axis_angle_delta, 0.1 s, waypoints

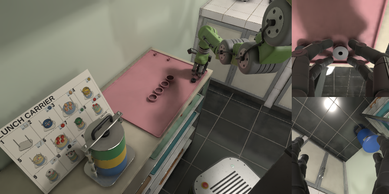R 410 -399 200, 0 0 -100, 42 91 0, 126, tips 18 -74 147, 18 74 147, -18 74 147, -18 -74 147. L 540 -33 23, 0 0 -100, 41 -91 0, 26, tips 19 21 147, 18 -21 147, -18 -21 147, -18 21 147. Base. Camera -148 760 859, 59 -37 -72, -53 -85 0

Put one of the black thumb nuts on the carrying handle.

right position: 0.0 0.1 0.0; rotation: 0.98 0.20 -0.10 0.2; index: 0.0 0.0 0.0; middle: 0.0 0.0 0.0; ring: 0.0 0.0 0.0
left position: 0.0 0.0 0.1; rotation: -0.28 -0.39 0.88 0.6; gripper: 2.6; thumb: 0.0 -0.1 0.0; index: 0.0 0.1 0.0; middle: 0.0 0.1 0.0; ring: 0.0 -0.1 0.0
base: 0.0 0.0 0.0
